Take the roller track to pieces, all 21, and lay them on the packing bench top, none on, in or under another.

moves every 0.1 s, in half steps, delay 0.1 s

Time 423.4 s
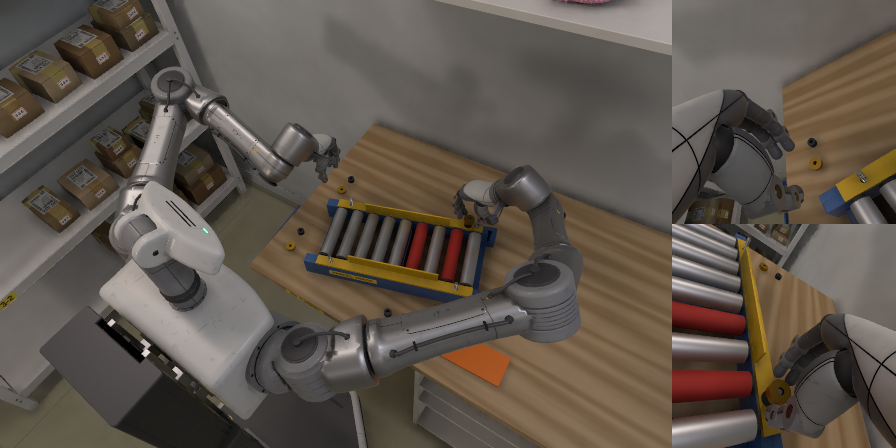C554 R556751426500600500439500579029t515528634i525574635m507574635r489544571e558673329 L467730460500600500467500405039t514477634i526423635m507422636r489457571e381672479

Rt500499500i500495500m500496500
Rt500499500i500495500m500496500
Ri500495500m500496500
R499498499500492500500t501507499i500498499m500498499
R499498499500476500500t502519495i499493497m499494497r500500497
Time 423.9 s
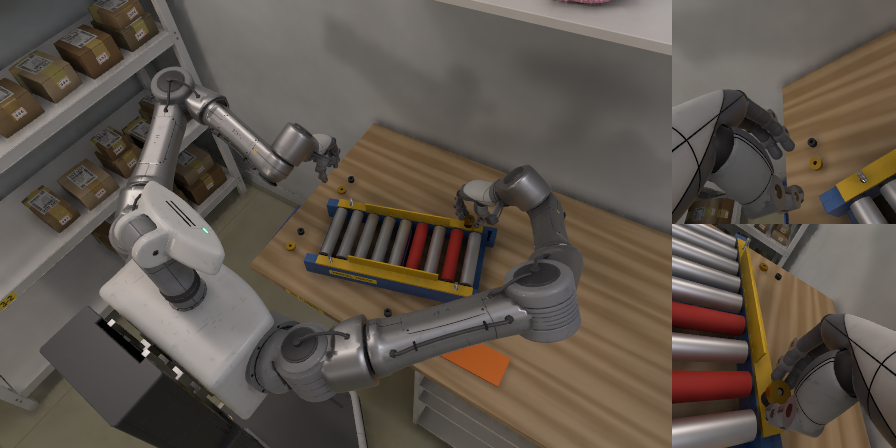C554 R556751426500600500439500579024t515528634i525568636m507568635r489544571e558673329 L467730460500600500467500405039t514477634i526423635m507422636r489457571e381672479

R499498499500454500500t503529490i498487495m499489495
R499498499500434500500t503530489i498485495m499487494r500500497
R497498500500420500500t503529489i497484494m500486494r500500497
R497496500499416499500t502528489i497483494r500500497
R497498500499416499500t502528489r500500497
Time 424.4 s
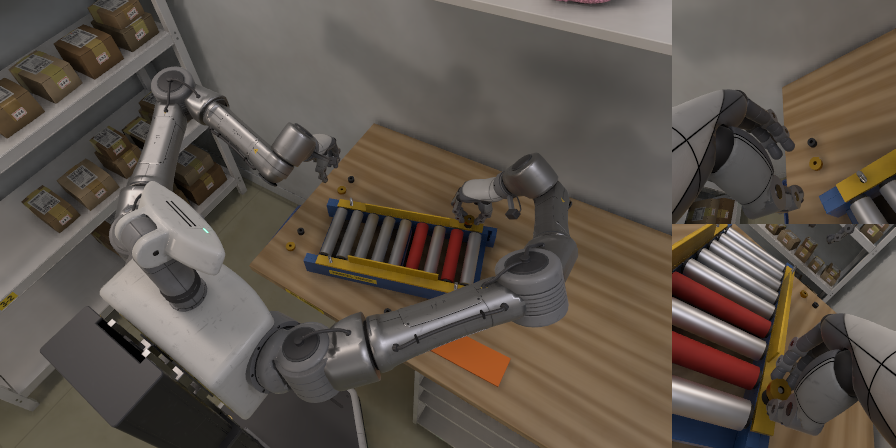C554 R557751426500600500410500544019t516533634i526568635m506568634r490544567e557679339 L467730460499600500467500405039t514477634i526423635m507422636r489457571e381672479

R497498500499418499500t502528489r500501497
R499496499499416499500t502528489r500501497
R499498499499416499500t502528489r500501497
R497498497499416499500t502528489
R497496497500416497500t502527489r499501498
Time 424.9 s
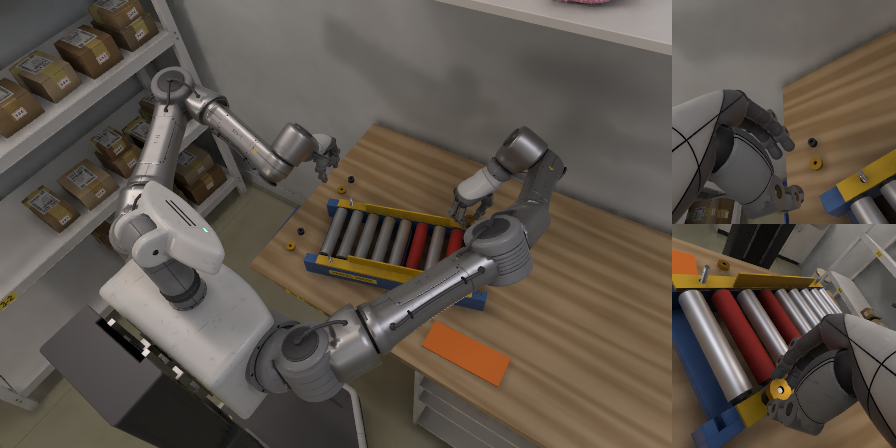C554 R557751427499600501405500470019t516533634i526568635m507568635r489545562e549684361 L467730460500600500467500405039t514477634i526423635m507422636r489457571e381671479

R497496497500416497500t502528489e457490566
R497496497497416497500t502528489r500501499
R499496499497418497500t502528489
R499498499500418497500t502528489
R499498499500416497500t502528489
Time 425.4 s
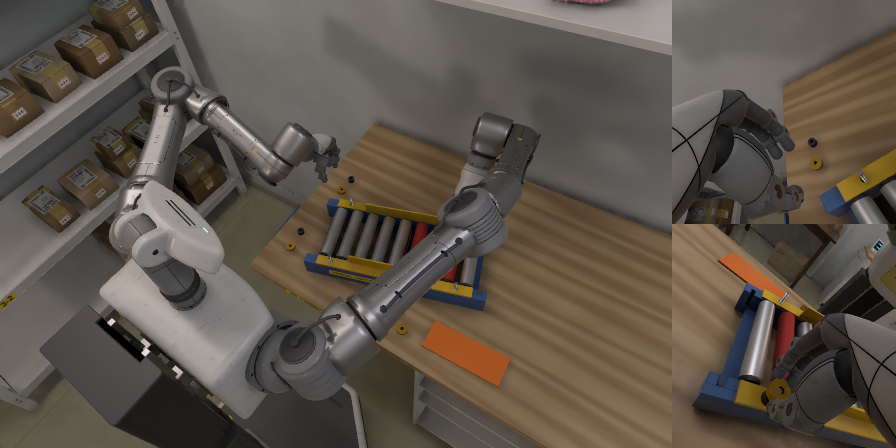C554 R556751427499600500452500413019t516533634i526568635m507568635r489546560e540680374 L467730460500600500467500405039t514477634i526423635m507422636r489457571e381671479

R500496497499416499500t502528489
R499496499499418499500t502528489
R499498499501418499500t502528489
R500496497501418499500t501528489
R500496497500418500500t501528489e498452484
